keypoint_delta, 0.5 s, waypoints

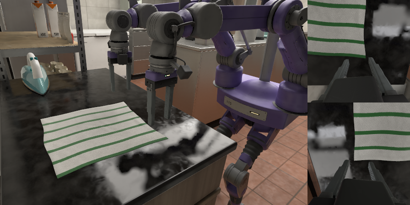R -117 266 712, 0 100 0, -90 0 -44, 50. L 27 267 484, 0 100 0, 76 0 65, 50. Camera 1140, 2 42 91, 100 -4 0

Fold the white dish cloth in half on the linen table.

R490549486494501508504500492 L490550500505500493494500507
